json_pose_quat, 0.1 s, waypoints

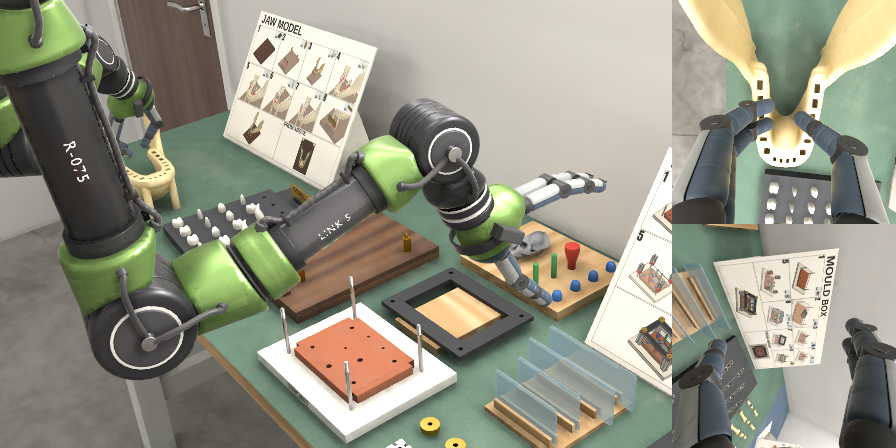R 586 -334 261, 86 -18 -48, 49 -1 87, 126, tips 0 -75 146, 12 74 147, -12 74 147. L 426 631 130, 1 34 -94, 100 -4 0, 21, tips 0 19 146, 12 -19 147, -12 -19 147. Base. Camera -93 -938 809, 45 74 -49, 82 -57 -10
{"right": {"position": [0.586, -0.334, 0.261], "rotation": [0.409, 0.641, 0.574, 0.303], "gripper": 0.126, "thumb": [0.000, -0.075, 0.146], "index": [0.012, 0.074, 0.147], "middle": [-0.012, 0.074, 0.147]}, "left": {"position": [0.426, 0.631, 0.130], "rotation": [0.120, -0.711, -0.681, -0.125], "gripper": 0.021, "thumb": [0.000, 0.019, 0.146], "index": [0.012, -0.019, 0.147], "middle": [-0.012, -0.019, 0.147]}, "base": [0.000, 0.000, 0.000]}

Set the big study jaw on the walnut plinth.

{"right": {"position": [0.586, -0.335, 0.261], "rotation": [0.404, 0.642, 0.576, 0.304]}, "left": {"position": [0.426, 0.630, 0.131], "gripper": 0.126, "thumb": [0.000, 0.091, 0.135], "index": [0.012, -0.088, 0.138], "middle": [-0.012, -0.092, 0.135]}}
